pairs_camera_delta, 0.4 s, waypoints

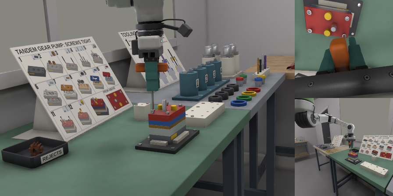R 15 -33 944, 6 98 21, -14 22 -97, 21. Base. Camera 1169, -6 -98 -21

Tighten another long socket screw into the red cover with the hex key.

position x=-3 y=+2 z=-3 rotation rx=+3.0 ry=+54.3 rz=+11.7 grip=-21 | base forward=+0 left=+0 turn_left=+0.0
